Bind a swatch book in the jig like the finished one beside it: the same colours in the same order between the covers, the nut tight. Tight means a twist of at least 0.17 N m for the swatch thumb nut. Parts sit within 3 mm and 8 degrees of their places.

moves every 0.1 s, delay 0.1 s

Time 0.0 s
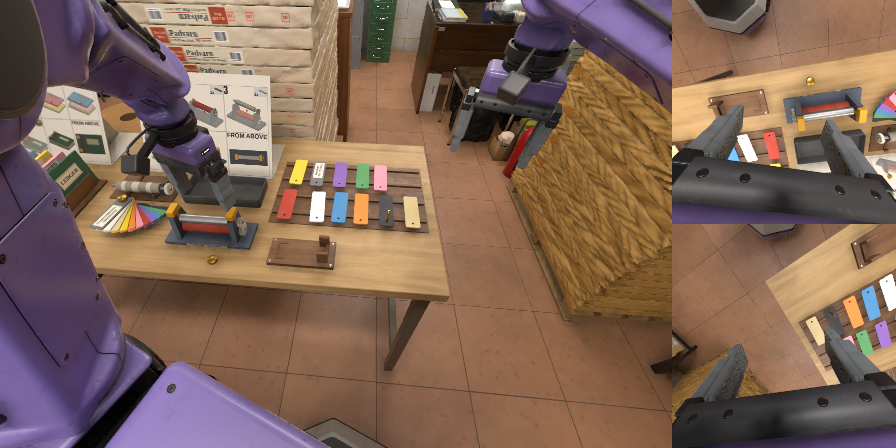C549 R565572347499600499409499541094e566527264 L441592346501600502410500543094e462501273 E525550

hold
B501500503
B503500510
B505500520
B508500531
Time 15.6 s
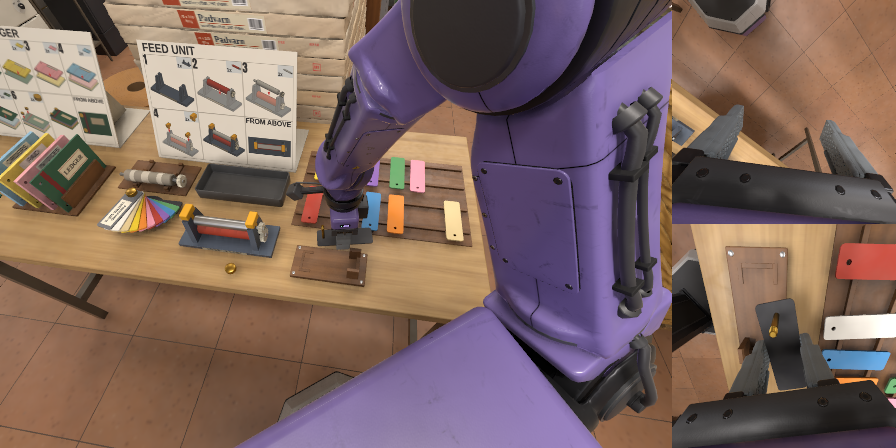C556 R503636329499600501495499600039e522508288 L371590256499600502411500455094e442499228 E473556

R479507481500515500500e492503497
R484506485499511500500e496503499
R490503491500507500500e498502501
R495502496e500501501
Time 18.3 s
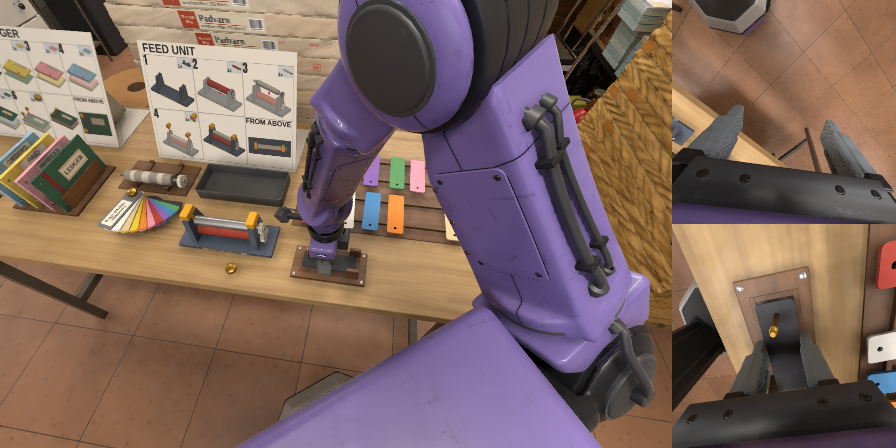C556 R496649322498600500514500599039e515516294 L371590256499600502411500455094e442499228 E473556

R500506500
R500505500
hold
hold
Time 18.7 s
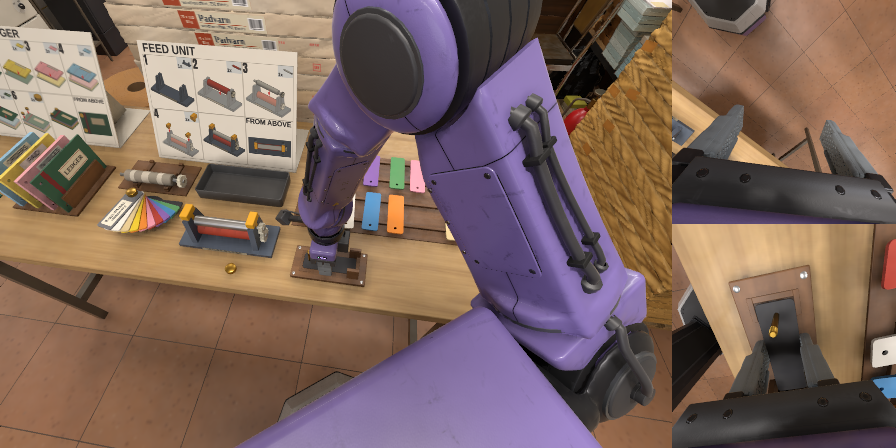C556 R496651322498600500514500599039e514517295 L371590256499600502411500455094e442499228 E473556

hold
R500500500500500500514
R500500500500500500508
hold
hold
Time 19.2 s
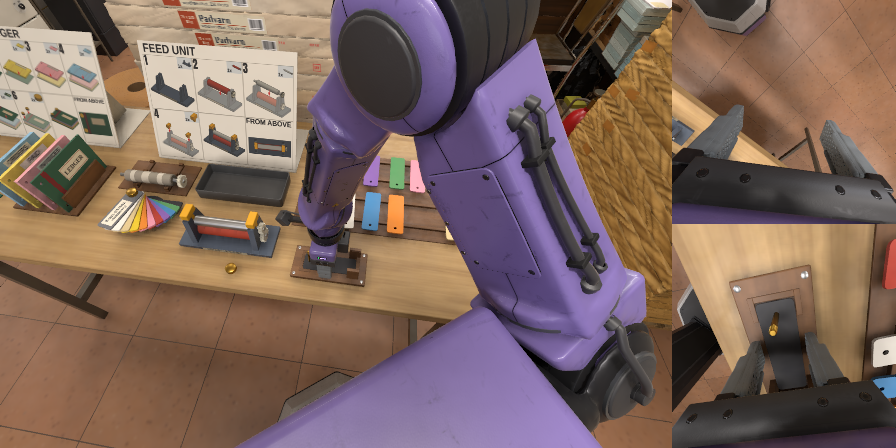C556 R496651322498600501514499599047e514517295 L371590256499600502411500455094e442499228 E473556

hold
hold
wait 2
R500490500
R500480500
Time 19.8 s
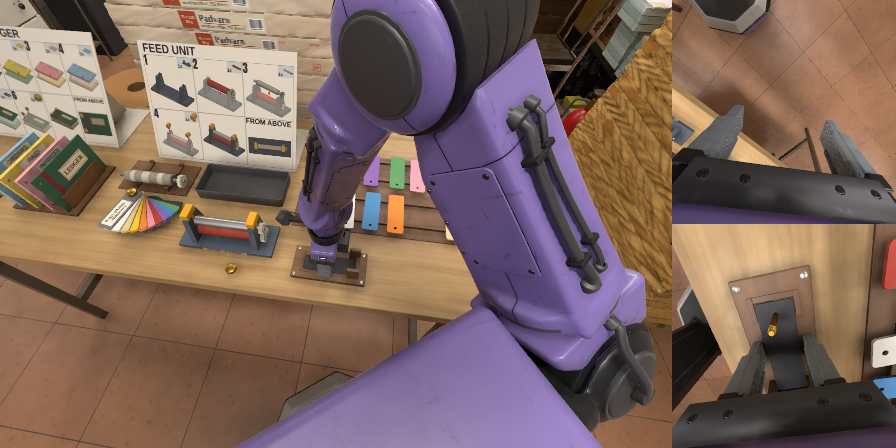C556 R496651322498600501514499599047e514517295 L371590256499600502411500455094e442499228 E473556

R501466502
R505460505500499500500
R513464517500494500500
R521476529500489500500
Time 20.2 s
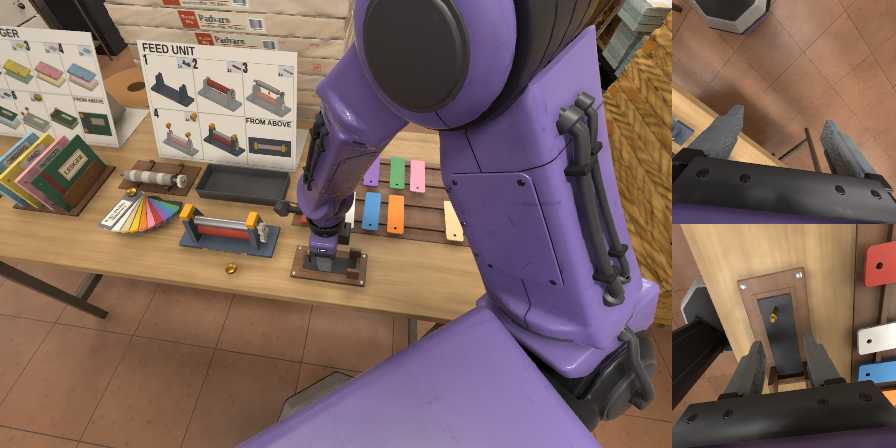C556 R497640323498600501513499599047e520510289 L372590256499600502411500455094e442499228 E473556

R525488536500483500500
R524496538500479500500
R523499536500477499500
R523500534500476499500
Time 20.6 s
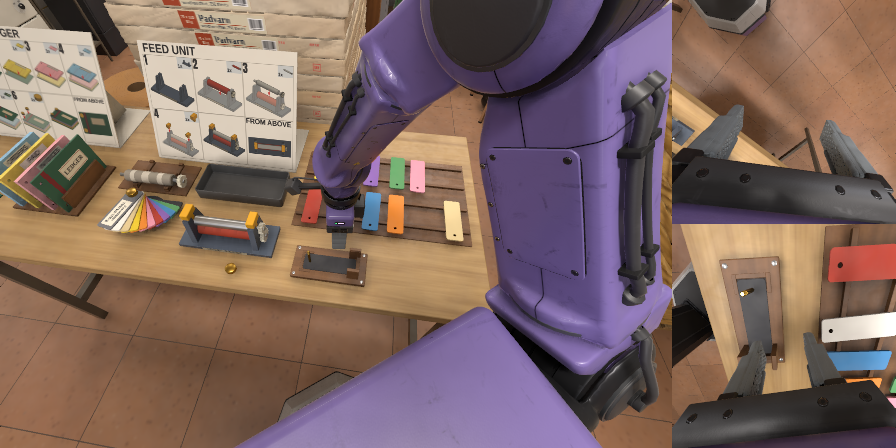C556 R503635333497600501497499600047e526509293 L371590256499600502411500455094e442499228 E473556

R523500532500476499500
R524501533500476500500
R524501533501476500500
R524502534501476500500e527509523
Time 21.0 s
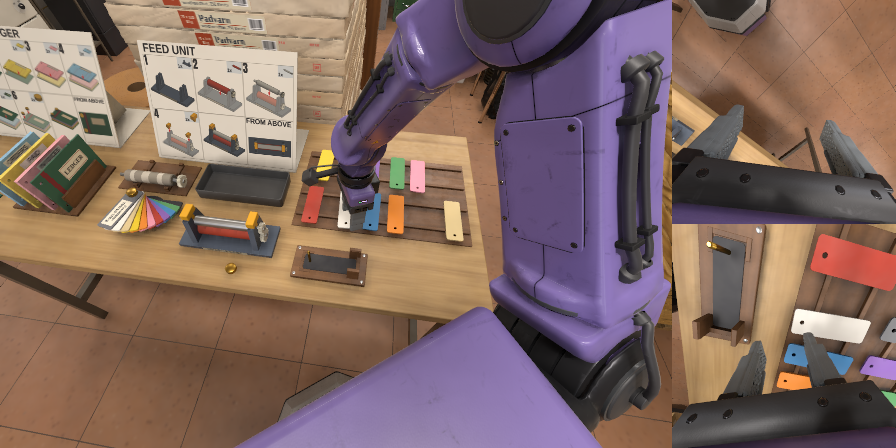C556 R513636346498600499465500594047e536512304 L371590256499600502411500455094e442499228 E473556

R523501533501476500500e527511522
R523501533500476500500e527512521
R523500534500476500500e526513519
R523501534500476499500e526514518
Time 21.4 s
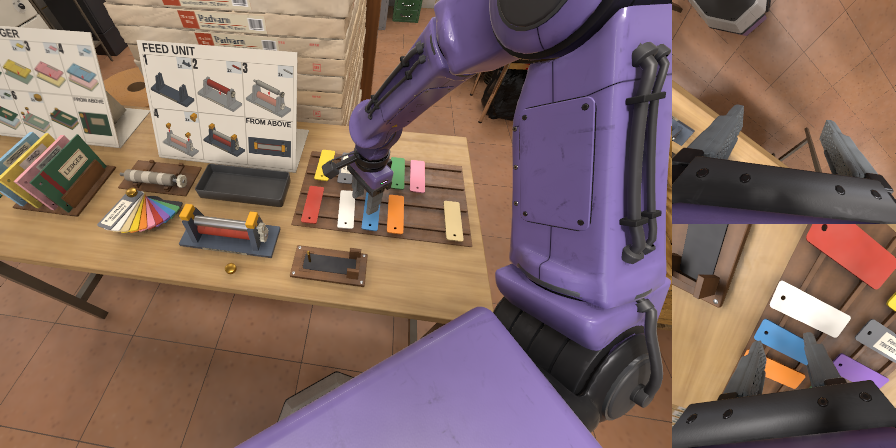C556 R520636356498600499443499582047e543514309 L371590256499600502411500455094e442499228 E473556

R524501534501476499500e526514517
R524501533501476500500
R524501533501477500500
R523501533500477500500
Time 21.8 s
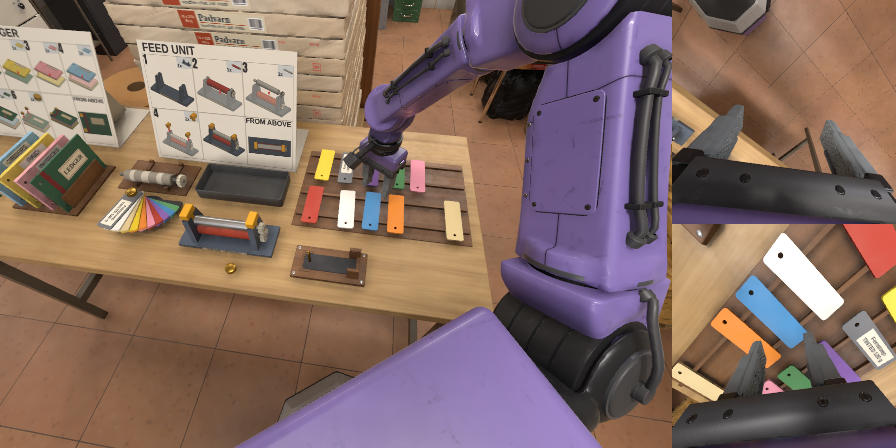C556 R528636367498600499422499563047e552519316 L371590256499600502411500455094e442499227 E473556

R523501533500476500500
R523501534500476500500
R524502534501476500500
R523504533501477499500
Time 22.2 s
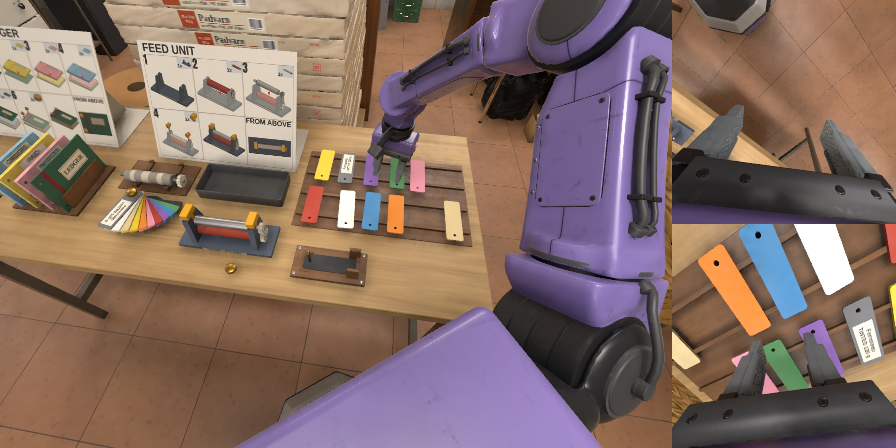C556 R536636379498600498408499539047e560526321 L371590256499600502411500455094e442499228 E473556

R522510531501481499500
R519517528501486500500
R513524520
R508527511
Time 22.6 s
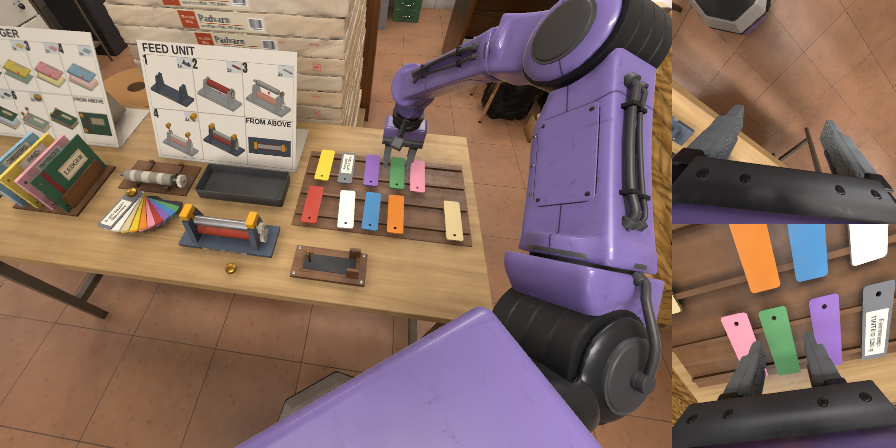C556 R544639390499600498401499516047e565534326 L371590256499600502411500455094e442499228 E473556

R503526504
R501522501
R500516500
R500511499500500500500
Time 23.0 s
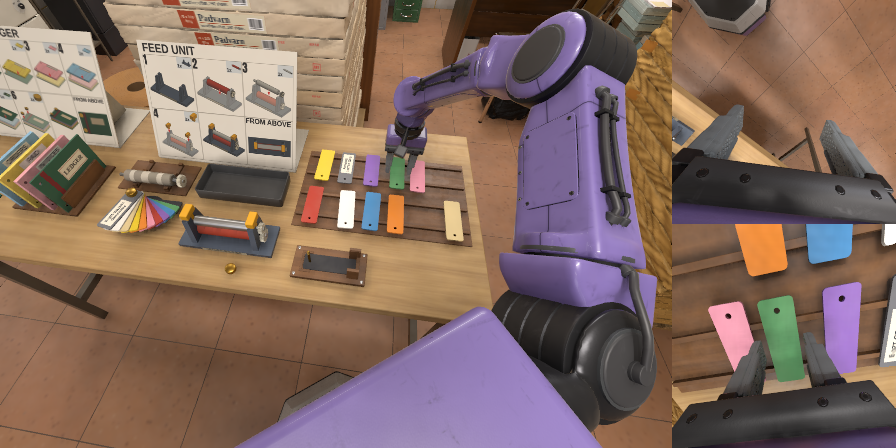C556 R546648393499600499401499514047e564541329 L371590256499600502411500455094e442499228 E473556

hold
hold
hold
hold
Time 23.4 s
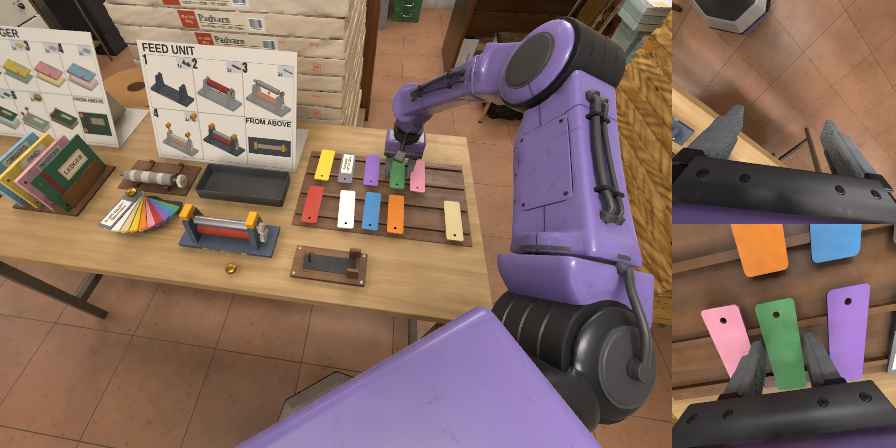C556 R546651393499600498401499514047e564542330 L371590256499600502411500455094e442499228 E473556

R500500500500500500495
hold
R500500500500500500495
hold
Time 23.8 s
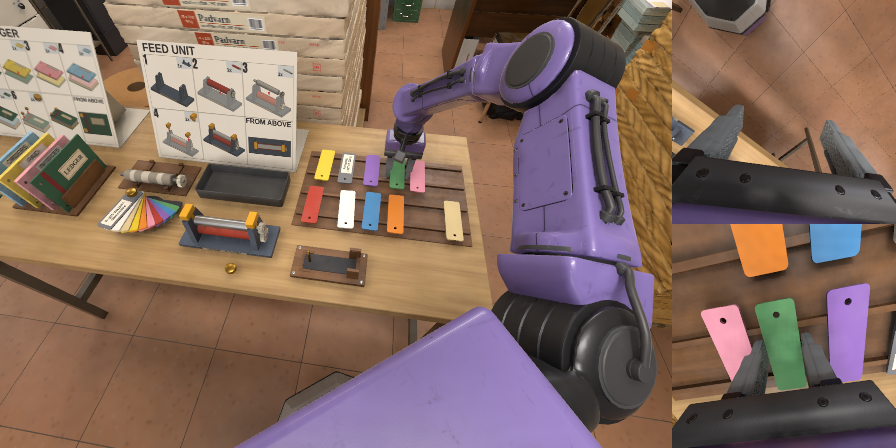C556 R546651393499600498401499514039e564542330 L371590256499600502411500455094e442499228 E473556

R499500500500500500495
hold
hold
hold
R500494500
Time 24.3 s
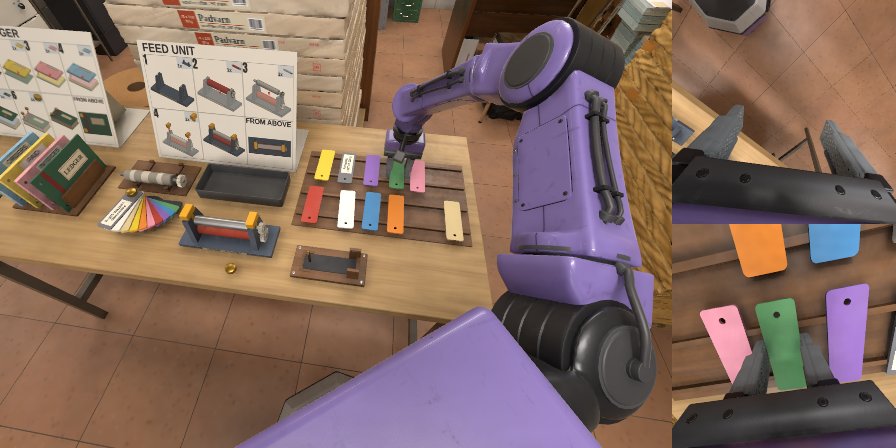C556 R546651393499600498401499514039e564542330 L371590256499600502411500455094e442499228 E473556

R500488500
R500478499e506488494
R499472498500501500500e506484492
R495468492500507500500e503477488
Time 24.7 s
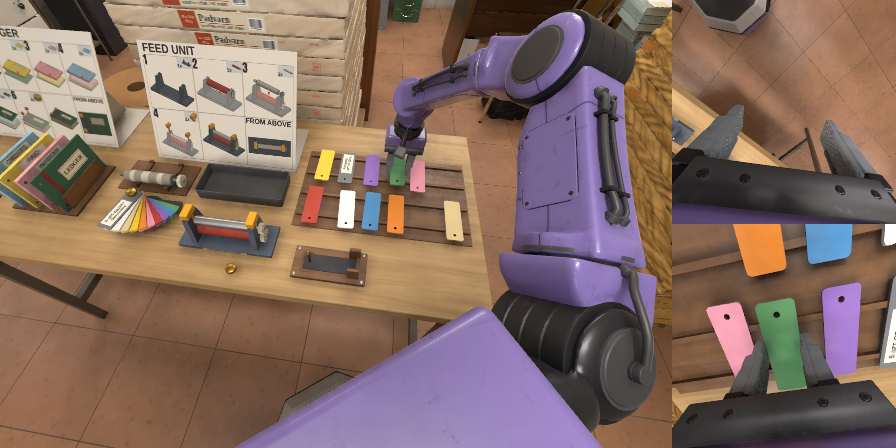C556 R545645392499600499401499514039e565539328 L371590256499600502411500455094e442499228 E473556

R490468485500513500500e498472486
R485474477500519500500e492470484
R481481472499522499500e488471484
R478489468499523500500e484474485
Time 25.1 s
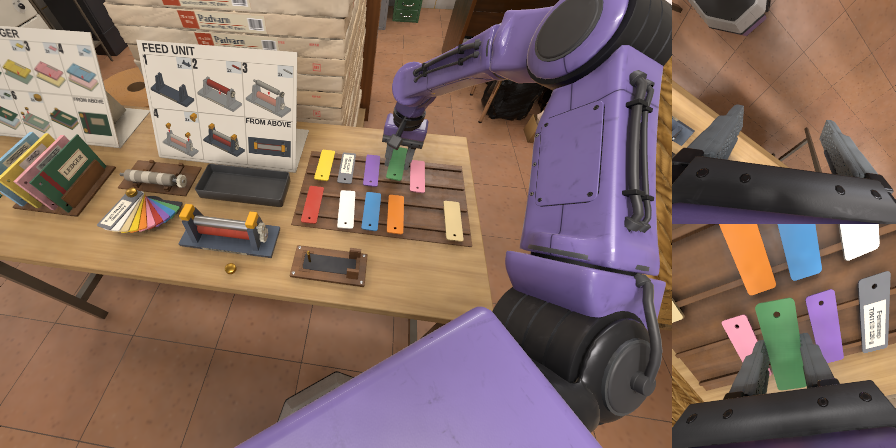C556 R542637387498600500404499528039e564532324 L371590256499600502411500455094e442499228 E473556

R477494466499523500500e481476485
R477497466500523500500e479478485
R477498466500523500500
R477498466500523500500
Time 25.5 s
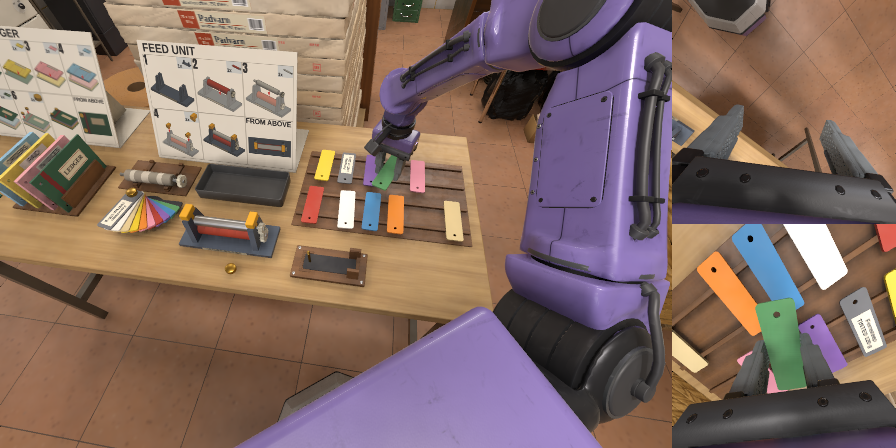C556 R534634376499600500415499553039e558523319 L371590256499600502411500455094e442499228 E473556

R477499466499524500500
R477499466499524500500
R477499466499523501500
R477498466500523501500
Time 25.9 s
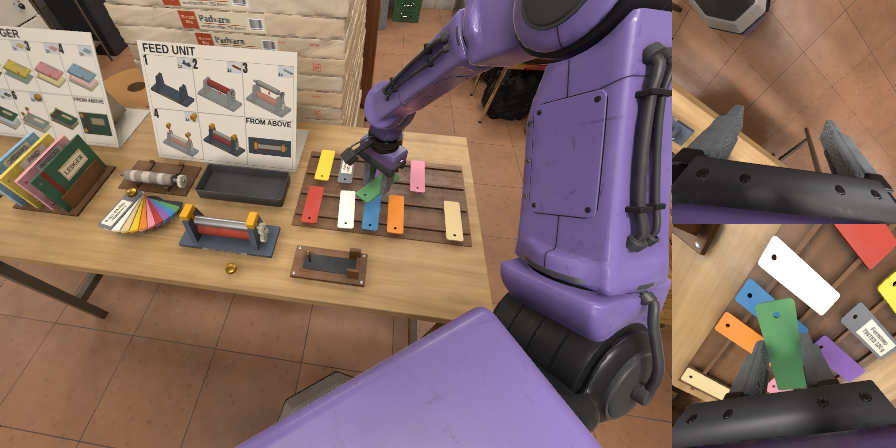C556 R526634364499600500433499575039e550517313 L371590256499600502411500455094e442499228 E473556

R478498465500523500500
R477498465500523500500
R477498466500523500500
R477498466499523500500
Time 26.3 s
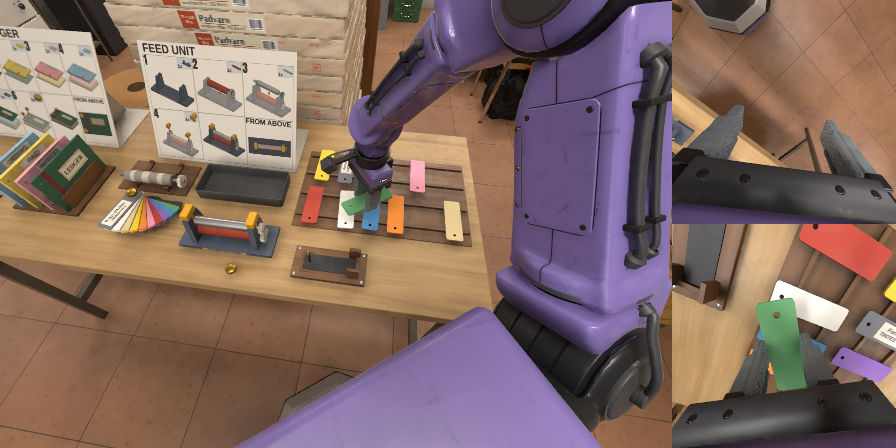C556 R518634352498600501456499590039e541512306 L371590256499600502411500455094e442499228 E473556

R477498466499523500500
R477498466499523500500
R477498466500523501500
R477498466500523501500e482494475
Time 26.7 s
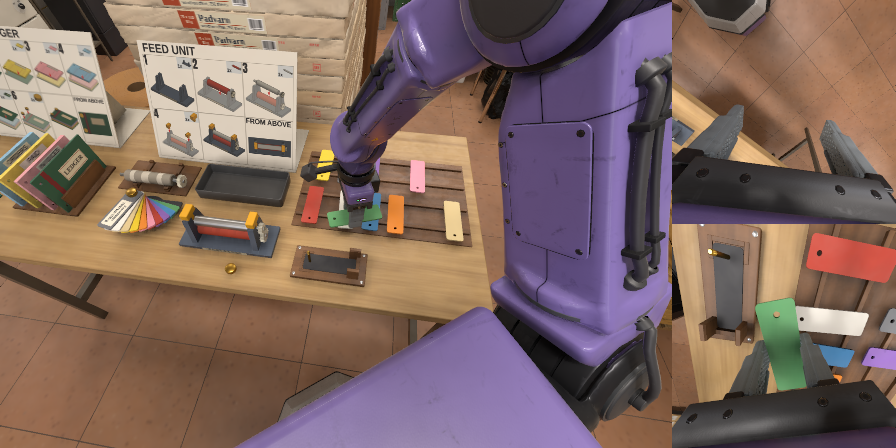C556 R509633341499600500482499598039e532509298 L371590256499600502411500455094e442499228 E473556

R477498467500522500500e483495475
R478499469500519500500
R480500471499516500500
R482502474
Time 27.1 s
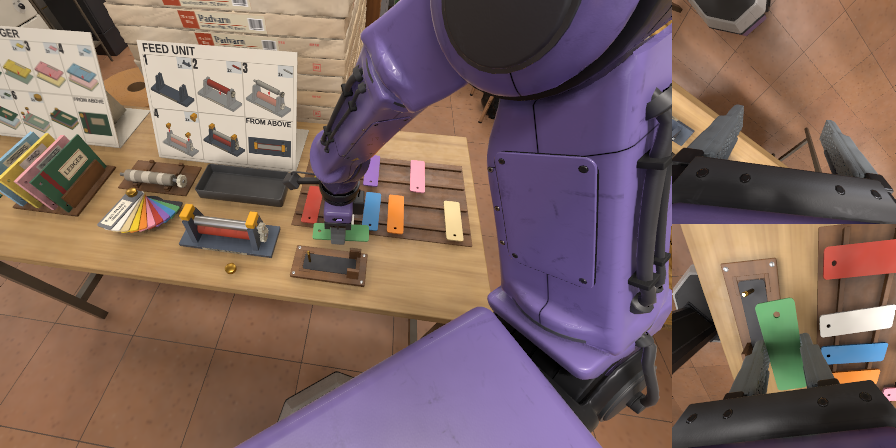C556 R501632330499600501507499600039e526507289 L371590256499600502411500455094e442499228 E473556

R485504478
R489508483500502500500
R493510489
R496510494
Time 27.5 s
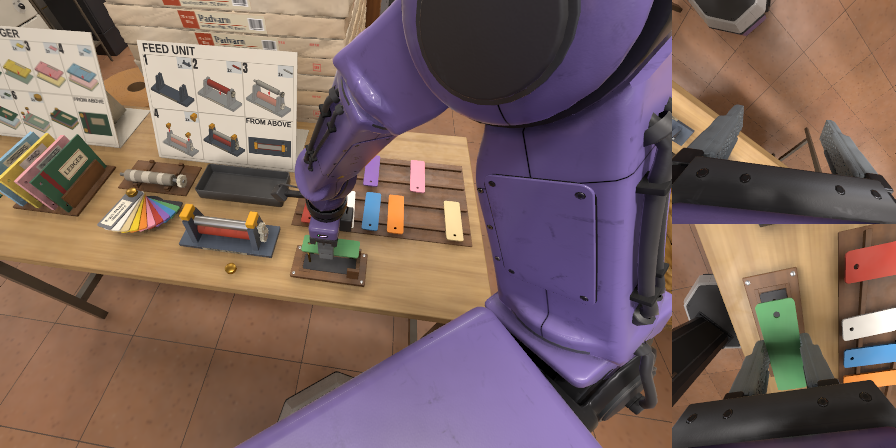C556 R496634323499600501513499599039e522507285 L371590256499600502411500455094e442499228 E473556

R498508498
R500506499
R500503500
hold
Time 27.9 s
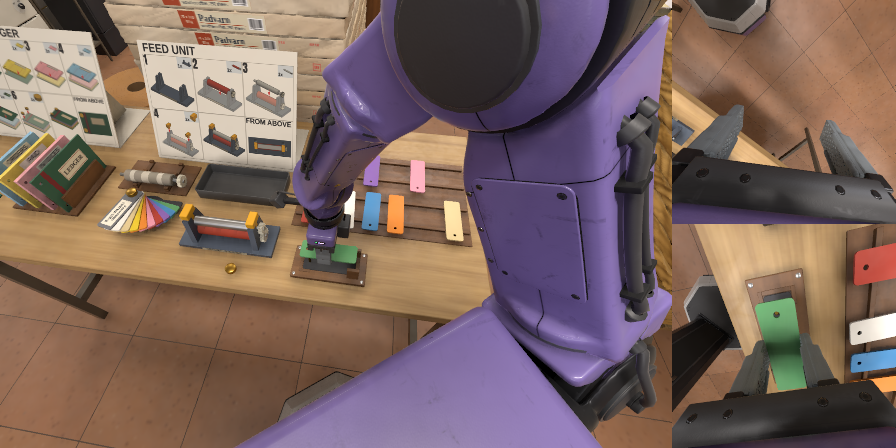C556 R496637321499600501514499599039e520509286 L371590256499600502411500455094e442499228 E473556

hold
R501500500500499500500
R501501500
R501503500
R501504500
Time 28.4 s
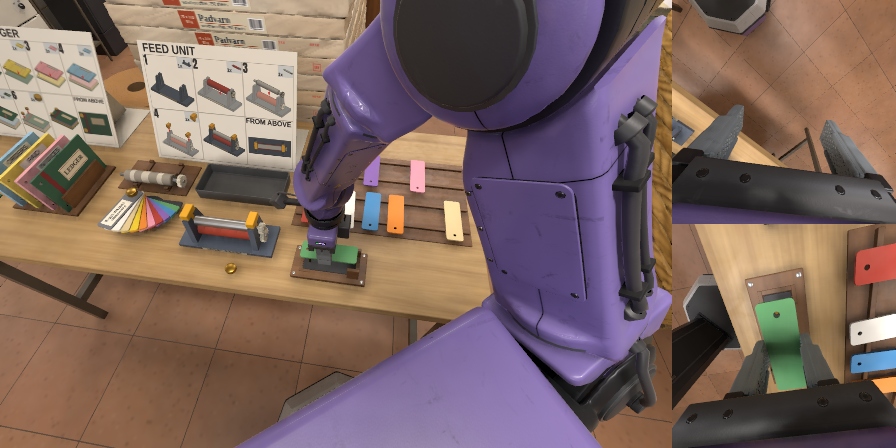C556 R496637322499600501513499599039e520509286 L371590256499600502411500455094e442499228 E473556

R501504500
R500504500
R500505499
R500505500
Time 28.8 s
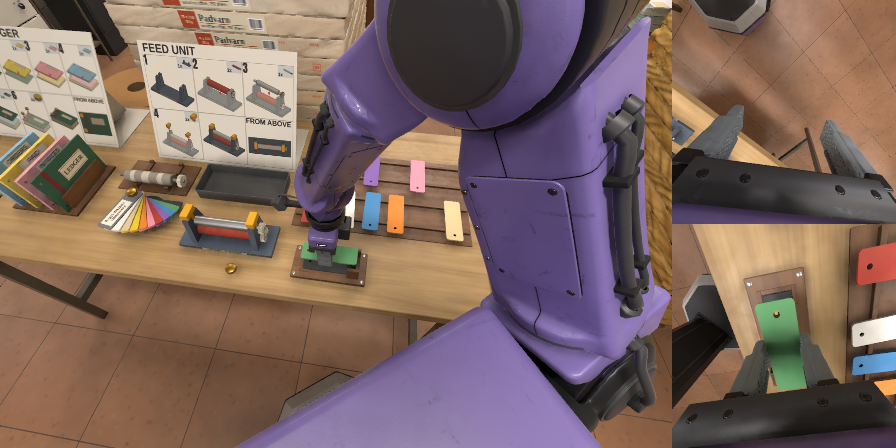C556 R496638321499600501513499599039e519509287 L371590256499600502411500455094e442499228 E473556

R500505500
R500504500
hold
hold
